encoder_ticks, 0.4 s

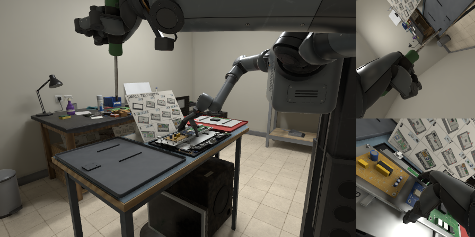R joints 68 76 -107 122 24 -57 111, 516 -243 37, -5 1 -100, 95 -31 -5, 96, tips 16 -10 122, 30 111 119, 6 110 124, -19 112 118. L joints 120 144 -120 116 -44 21 41, 514 492 453, 88 45 -12, -44 89 13, 0, tips 23 -35 94, 25 -44 66, 6 -38 65, -13 -38 60. Torso joints 726. Base. Camera 202 795 370, 34 -92 -22, -94 -34 -1
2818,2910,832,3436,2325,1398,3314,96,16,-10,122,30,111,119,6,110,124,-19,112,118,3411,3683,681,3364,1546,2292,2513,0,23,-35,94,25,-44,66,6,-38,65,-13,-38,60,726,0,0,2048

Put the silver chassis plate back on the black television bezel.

2817,2909,833,3435,2326,1399,3314,87,18,20,124,33,91,124,6,94,125,-20,109,119,3411,3684,682,3364,1546,2294,2514,0,23,-36,94,25,-45,64,6,-37,60,-13,-38,60,726,0,0,2048
